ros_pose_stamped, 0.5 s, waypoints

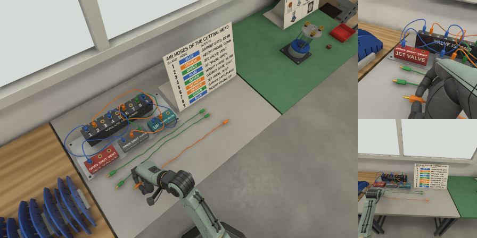R 584 180 29, -4 42 -91, 100 5 -2, 3, tips 22 38 129, 25 67 130, 8 54 78, -13 51 70. Base. Camera 384 187 948, 36 -30 -88, -52 -85 7
pose: {position: {x: 0.5844, y: 0.1803, z: 0.0292}, orientation: {x: -0.676, y: -0.705, z: -0.142, w: 0.161}}
gripper: {position: 0.0028}
thumb: {thumb_x: 0.0221, thumb_y: 0.0382, thumb_z: 0.1287}
index: {index_x: 0.0251, index_y: 0.0667, index_z: 0.1296}
middle: {middle_x: 0.0084, middle_y: 0.0536, middle_z: 0.0776}
ring: {ring_x: -0.0134, ring_y: 0.0510, ring_z: 0.0696}
base: {forward: 0.0000, left: 0.0000, turn_left: 0.000}

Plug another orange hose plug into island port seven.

pose: {position: {x: 0.6259, y: 0.1619, z: 0.1046}, orientation: {x: -0.679, y: -0.726, z: -0.084, w: 0.076}}
gripper: {position: 0.0000}
thumb: {thumb_x: 0.0234, thumb_y: 0.0448, thumb_z: 0.1256}
index: {index_x: 0.0258, index_y: 0.0609, index_z: 0.1266}
middle: {middle_x: 0.0084, middle_y: 0.0536, middle_z: 0.0772}
ring: {ring_x: -0.0134, ring_y: 0.0510, ring_z: 0.0675}
base: {forward: -0.0005, left: 0.0000, turn_left: -0.001}
